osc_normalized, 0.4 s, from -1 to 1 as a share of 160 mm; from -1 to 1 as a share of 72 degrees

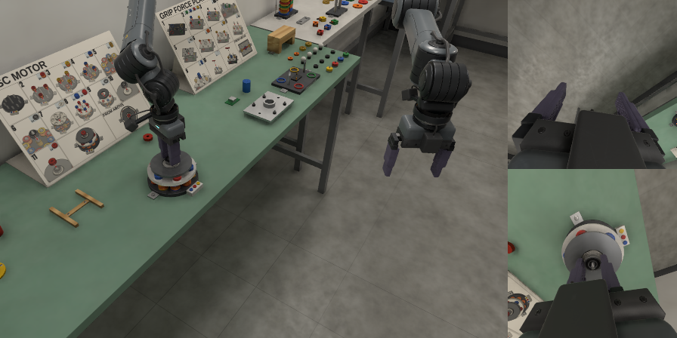R 380 -389 84, 0 0 -100, 74 67 0, 31. L 570 169 218, 0 0 -100, 0 -100 0, 94. Base. Camera 1244 -185 788, -76 2 -65, 0 100 3

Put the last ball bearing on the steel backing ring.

[0.001, 0.006, 0.016, -0.001, 0.002, 0.000, 0.03, 0.000, 0.000, 0.000, 0.000, 0.000, 0.000, -1.00, 0.000, 0.000, 0.000]
